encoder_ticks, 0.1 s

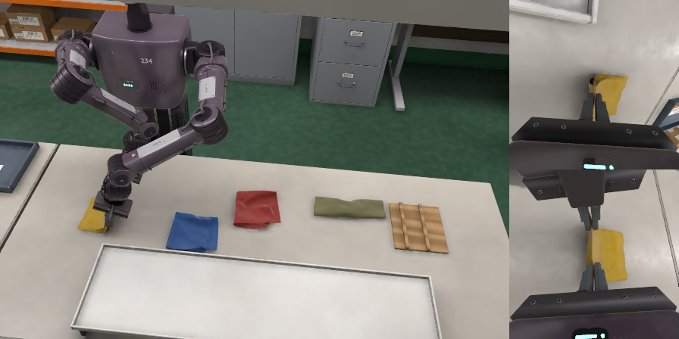R joints 106 -17 -133 115 -73 -16 35, 370 -62 866, 49 -30 -82, 1 -94 34, 3. L joints 87 12 -109 80 -54 16 -19, 463 -64 864, -15 -34 -93, 2 -94 34, 4. Torso joints 752. Base. Camera 1401 468 2130, -69 -4 -72, -9 100 3
3260,1850,539,3360,1212,1861,2446,3,3038,2184,803,2961,1437,2226,1828,4,752,0,0,2048

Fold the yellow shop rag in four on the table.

3204,1828,536,3303,1195,1846,2434,0,3020,2208,787,2965,1455,2217,1804,4,754,0,0,2048
